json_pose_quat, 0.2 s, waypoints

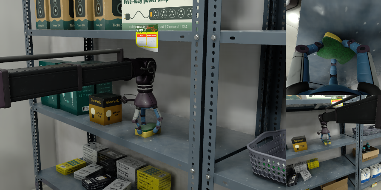R 596 672 22, 3 -3 -100, 71 70 0, 51, tips 0 -33 147, 30 16 148, -28 17 148. Camera 630 -589 417, -4 98 -20, 100 4 0
{"arm": {"position": [0.596, 0.672, 0.022], "rotation": [0.021, 0.385, 0.923, -0.007], "gripper": 0.051, "thumb": [0.000, -0.033, 0.147], "index": [0.030, 0.016, 0.148], "middle": [-0.028, 0.017, 0.148]}}

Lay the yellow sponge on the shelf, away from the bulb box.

{"arm": {"position": [0.609, 0.660, 0.022], "rotation": [0.022, 0.385, 0.923, -0.008], "gripper": 0.036, "thumb": [0.000, -0.028, 0.146], "index": [0.021, 0.012, 0.146], "middle": [-0.023, 0.013, 0.146]}}
